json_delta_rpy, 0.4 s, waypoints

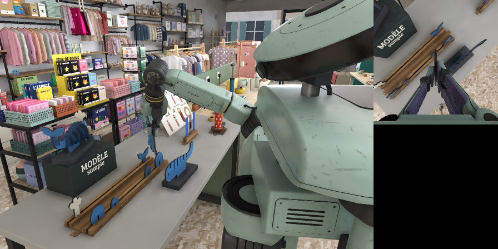R 549 -427 259, 20 -35 -91, -87 -49 0, 5. Base. Camera 305 430 586, 12 -94 -33, -99 -13 -1

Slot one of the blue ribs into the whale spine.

{"arm": {"position": {"x": -40.9, "y": -21.2, "z": -0.7}, "rotation": {"roll": 0.0, "pitch": -0.1, "yaw": 21.3}, "grip": 0.00}}
